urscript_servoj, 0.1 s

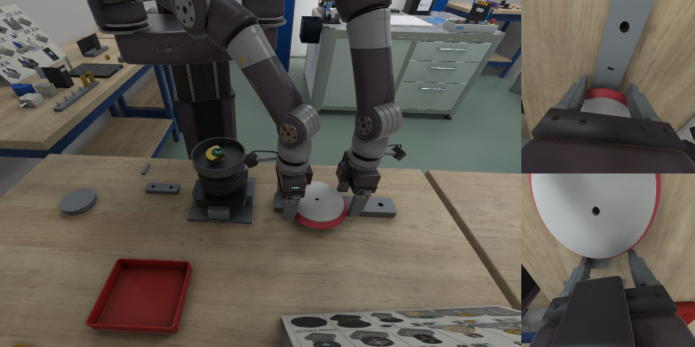R joints -34 85 7 40 -1 48 -44, 503 111 39, -1 -2 -100, 98 -20 -1, 71. L joints 9 68 21 59 -1 31 -112, 538 268 41, 1 1 -100, 97 -23 1, 71. Torso joints 880. Base. Camera 851 -71 499, -69 23 -68, 30 95 2
servoj([-0.5994, 1.4885, 0.1307, 0.7034, -0.0121, 0.8361, -0.7633]) # right
rq_move(63) # right
servoj([0.1580, 1.1948, 0.3669, 1.0259, -0.0162, 0.5379, -1.9481]) # left
rq_move(62) # left
set_torso([0.880])
set_base([0.000, 0.000, 0.0000])

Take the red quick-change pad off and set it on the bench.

servoj([-0.6173, 1.4768, 0.1360, 0.7105, -0.0032, 0.8158, -0.7590]) # right
rq_move(65) # right
servoj([0.1706, 1.1813, 0.3760, 1.0423, 0.0011, 0.5371, -1.9738]) # left
rq_move(64) # left
set_base([0.000, 0.000, 0.0002])
